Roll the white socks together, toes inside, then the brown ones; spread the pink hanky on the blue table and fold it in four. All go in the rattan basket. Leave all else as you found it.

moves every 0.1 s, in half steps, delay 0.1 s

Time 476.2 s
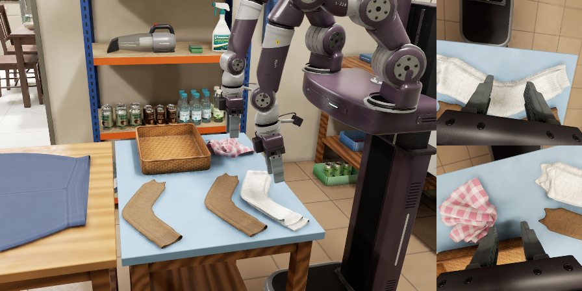C524 R514626559504600500523499403039e539505573 L545634507523597495512492401053e552512508

R446486543502482504500 L482524596504530503500
R450490539501482502500 L485530593505528504503
R455492534501482502500 L487532585503526505500
R462492530501484502500 L489528576503524505500
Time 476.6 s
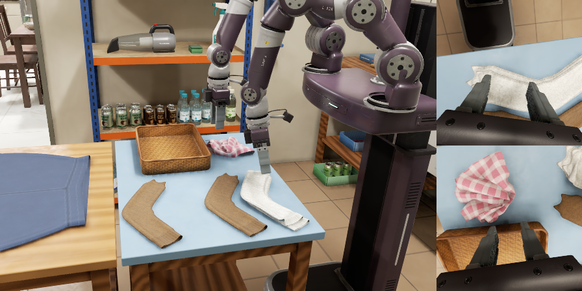C524 R502623568501600499534499406039e535505580 L540639526521597490490492401061e551518524

R475494521503490501500 L492518552504516503500
R487496509 L497510527503508501500
R498498501501498502500 L500504509503504501500
hold
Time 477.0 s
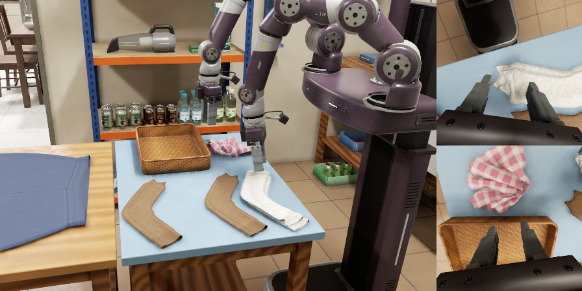C524 R496622573501600500542499409039e533506583 L538643537518598489478493403061e551523533

hold
R503498501
hold
hold
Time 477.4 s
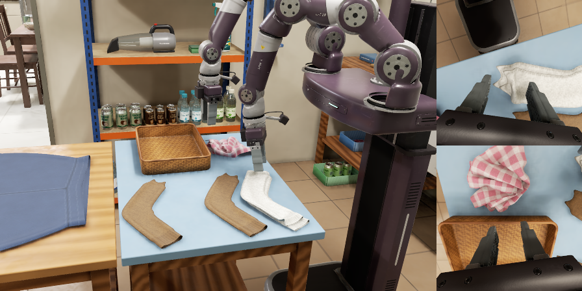C524 R496622573501600500542500409039e533506583 L538643538518598489477494403061e551523533

hold
R503498496
L501498497
hold
hold
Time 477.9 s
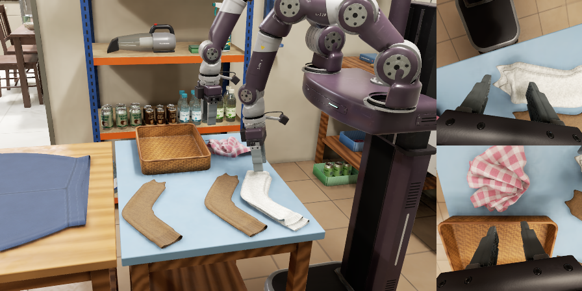C524 R496622573501600500542500409039e533506583 L538643538518598490477494403061e551523533

hold
L503504501498500501500
L504512500
L503522496
L500526491
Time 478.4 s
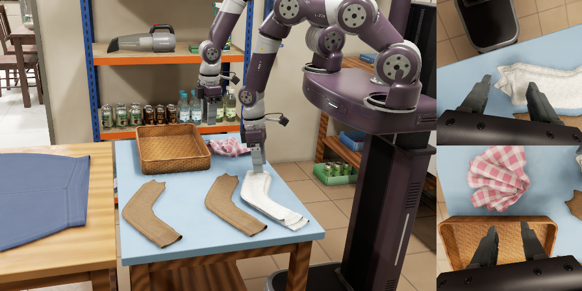C524 R496622573500600500542500409039e533506583 L539645538518598489477493403061e551524533

L500520491
L502510495
L502502499499500503500
hold
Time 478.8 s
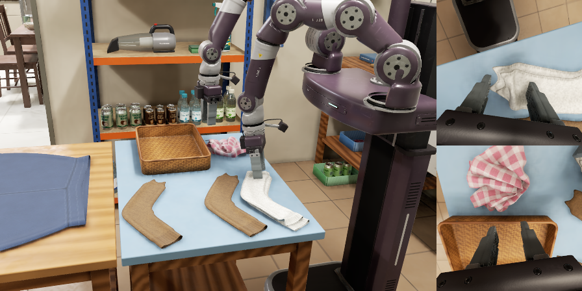C524 R496622573501600500542500409039e533506583 L538649536518598489477493403061e549527533

hold
hold
hold
L502502499
L504504498
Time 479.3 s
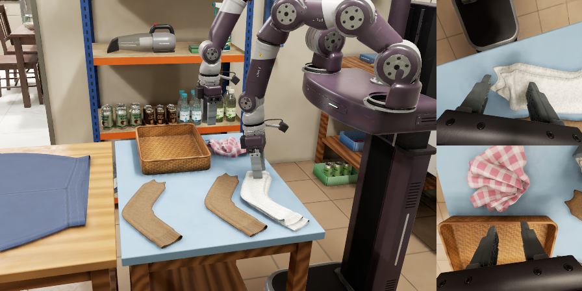C524 R496622573501600500542500409039e533506583 L538649537517598488477492403061e550527533

L504504498
L502506499
hold
L503504496500500500486
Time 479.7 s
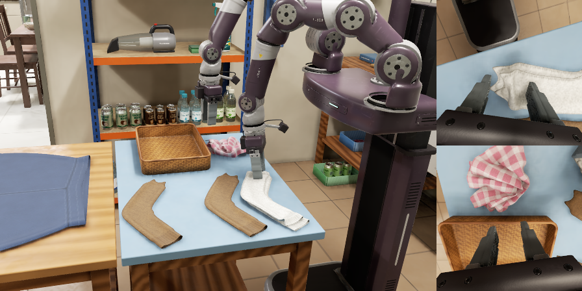C524 R496622573500600500542500409039e533506583 L538649537517598489477493403061e549528533

L502504495
L501504490497500499478
L500504488
L502504487500500500490
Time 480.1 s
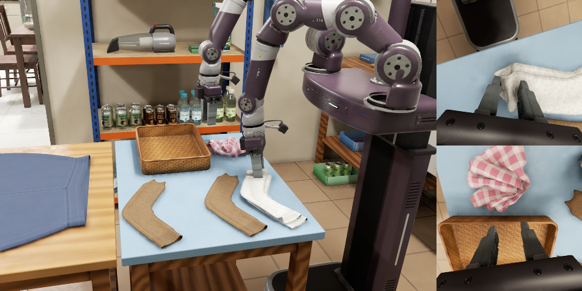C524 R496622573501600500542500409039e533506583 L538650536517598489477493403031e549528533

L502506487500500500490
L502506487500500500490
L502506487497500499490
L503506489499500498494
